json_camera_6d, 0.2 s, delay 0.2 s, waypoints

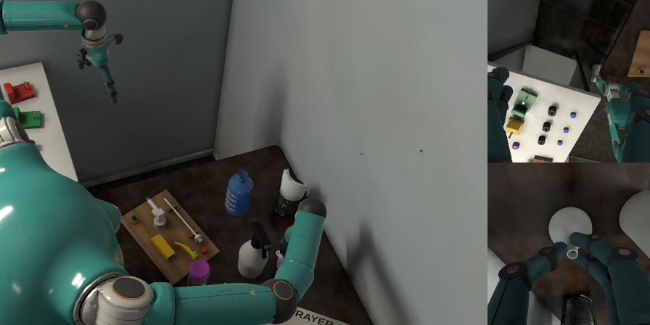R 142 254 1730, -11 56 82, -99 -10 -7, 1, tips 0 -9 145, 12 9 147, -12 8 147. L -395 -225 1698, -11 56 82, 62 69 -39, 126, tips 0 75 145, 12 -74 147, -12 -74 147. Base. Camera 2300, 11 -56 -82
{"right": {"position": [0.142, 0.254, 1.730], "rotation": [-0.041, 0.822, -0.568, -0.993, -0.099, -0.071], "gripper": 0.001, "thumb": [0.000, -0.009, 0.145], "index": [0.012, 0.009, 0.147], "middle": [-0.012, 0.008, 0.147]}, "left": {"position": [-0.395, -0.225, 1.698], "rotation": [0.779, -0.462, 0.424, 0.617, 0.686, -0.386], "gripper": 0.126, "thumb": [0.000, 0.075, 0.145], "index": [0.012, -0.074, 0.147], "middle": [-0.012, -0.074, 0.147]}, "base": [0.000, 0.000, 0.000]}

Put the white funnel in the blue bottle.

{"right": {"position": [0.137, 0.184, 1.675], "rotation": [-0.191, 0.849, -0.493, -0.940, -0.303, -0.158], "gripper": 0.000, "thumb": [0.000, -0.002, 0.144], "index": [0.012, 0.005, 0.145], "middle": [-0.012, 0.003, 0.145]}, "left": {"position": [-0.335, -0.206, 1.671], "rotation": [0.804, -0.475, 0.357, 0.587, 0.544, -0.599], "gripper": 0.116, "thumb": [0.000, 0.066, 0.145], "index": [0.012, -0.064, 0.146], "middle": [-0.012, -0.064, 0.146]}, "base": [0.000, 0.000, -0.001]}
